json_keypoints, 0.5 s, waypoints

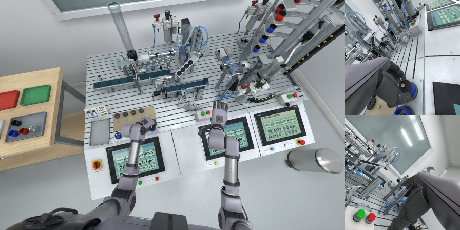R 523 -217 210, 56 -21 -80, 82 -2 57, 96, tips 15 -12 123, 26 105 124, 5 106 125, -16 106 122, -40 102 103. L 429 180 49, 2 -2 -100, -81 58 -3, 31, tips 15 -23 124, 23 -70 125, 5 -69 125, -12 -43 55, -28 -40 51. Base. Camera 216 6 886, 36 4 -93, 11 -99 0
{"right": {"points": [456.2, -191.6, 306.5, 475.8, -215.8, 176.9, 570.7, -217.8, 243.5], "thumb": [15.0, -12.0, 123.1], "index": [25.9, 105.4, 124.4], "middle": [5.0, 106.2, 125.3], "ring": [-16.1, 106.2, 121.7], "little": [-39.7, 102.0, 103.2]}, "left": {"points": [426.4, 182.5, 168.5, 408.5, 195.1, 47.8, 450.1, 165.3, 49.4], "thumb": [15.0, -23.5, 124.2], "index": [22.6, -70.0, 125.0], "middle": [5.0, -69.4, 124.6], "ring": [-11.8, -42.7, 55.4], "little": [-27.7, -40.0, 50.6]}, "base": [0.0, 0.0, 0.000]}

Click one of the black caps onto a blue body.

{"right": {"points": [456.8, -191.5, 307.5, 475.6, -215.9, 177.8, 571.0, -217.6, 243.9]}, "left": {"points": [426.4, 182.3, 172.5, 414.4, 191.0, 52.0, 444.2, 169.3, 53.1], "thumb": [16.3, -36.4, 121.2], "index": [21.5, -63.2, 123.4], "middle": [5.0, -63.6, 123.0], "ring": [-11.7, -42.7, 55.3], "little": [-27.5, -40.1, 50.6]}, "base": [-0.4, 0.1, -0.001]}
